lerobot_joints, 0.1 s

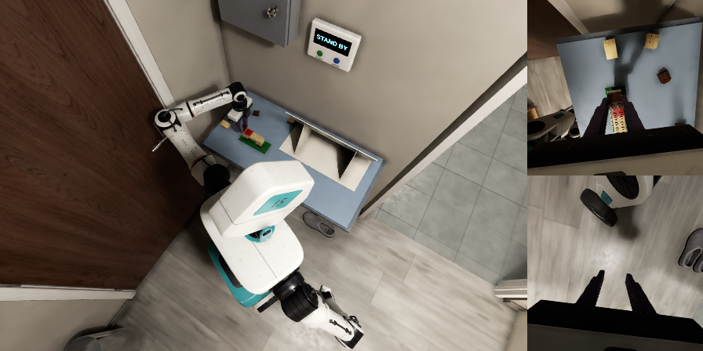R joints 25 42 -107 66 -146 23 -49, 190 -340 440, 0 0 -100, 87 50 0, 50. L joints 74 99 -73 110 93 -90 -57, 319 514 963, 0 0 -100, 92 39 0, 31. Torso joints 380. Base. Camera -14 -182 2128, 21 34 -92, 82 -57 -2
{"right_j1.pos": 24.7, "right_j2.pos": 42.1, "right_j3.pos": -107.0, "right_j4.pos": 66.0, "right_j5.pos": -145.8, "right_j6.pos": 23.5, "right_j7.pos": -49.0, "right_grip.pos": 39, "left_j1.pos": 74.0, "left_j2.pos": 99.4, "left_j3.pos": -72.9, "left_j4.pos": 109.6, "left_j5.pos": 93.0, "left_j6.pos": -90.5, "left_j7.pos": -56.7, "left_grip.pos": 24, "t1.pos": 379.6, "forward.pos": 0.0, "left.pos": 0.0, "turn_left.pos": 0.0}

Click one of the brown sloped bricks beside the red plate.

{"right_j1.pos": 24.7, "right_j2.pos": 42.1, "right_j3.pos": -107.0, "right_j4.pos": 66.0, "right_j5.pos": -145.9, "right_j6.pos": 23.5, "right_j7.pos": -48.9, "right_grip.pos": 39, "left_j1.pos": 73.8, "left_j2.pos": 99.0, "left_j3.pos": -73.1, "left_j4.pos": 109.2, "left_j5.pos": 92.8, "left_j6.pos": -90.2, "left_j7.pos": -56.6, "left_grip.pos": 0, "t1.pos": 379.6, "forward.pos": 0.0, "left.pos": 0.0, "turn_left.pos": 0.0}
